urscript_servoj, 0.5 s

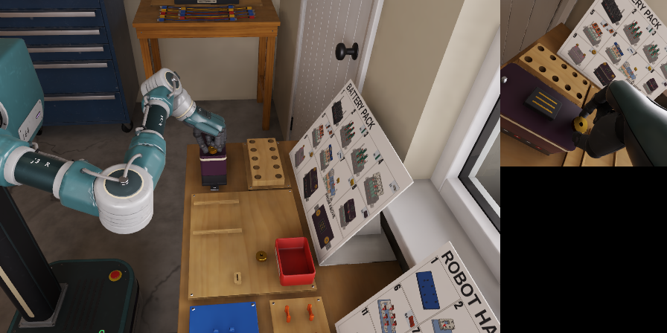R joints 78 20 -81 110 42 -94 81, 523 67 121, 3 -1 -100, 100 4 3, 11, tips 13 30 124, 15 65 125, 7 45 69, -10 41 62, -21 41 56. Torso joints 605. Camera 563 -749 758, 6 75 -65, 100 -6 2
servoj([1.3628, 0.3564, -1.4162, 1.9161, 0.7376, -1.6428, 1.4187])
rq_move(227)
set_thumb([0.013, 0.030, 0.124])
set_index([0.015, 0.065, 0.125])
set_middle([0.007, 0.045, 0.069])
set_ring([-0.010, 0.041, 0.062])
set_little([-0.021, 0.041, 0.056])
set_torso([0.605])

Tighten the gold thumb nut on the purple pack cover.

servoj([1.3633, 0.3550, -1.4158, 1.9160, 0.7383, -1.6440, 1.4197])
rq_move(218)
set_thumb([0.003, 0.029, 0.124])
set_index([0.027, 0.067, 0.125])
set_middle([0.007, 0.045, 0.068])
set_little([-0.022, 0.041, 0.055])
